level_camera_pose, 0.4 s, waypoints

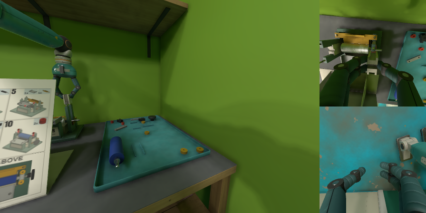R 99 700 -466, 0 100 0, -41 0 91, 33, tips 0 -26 146, 12 24 147, -12 24 147. L -458 47 529, -4 100 -3, 90 5 43, 15, tips 0 16 145, 12 -16 147, -12 -16 146. Base. Head 46 11. Camera 1047, 0 19 98, 100 0 0
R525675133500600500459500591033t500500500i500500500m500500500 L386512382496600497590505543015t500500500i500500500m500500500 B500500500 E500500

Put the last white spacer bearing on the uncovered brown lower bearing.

L386513382496600497590504543000t500472484i500523489m500523489
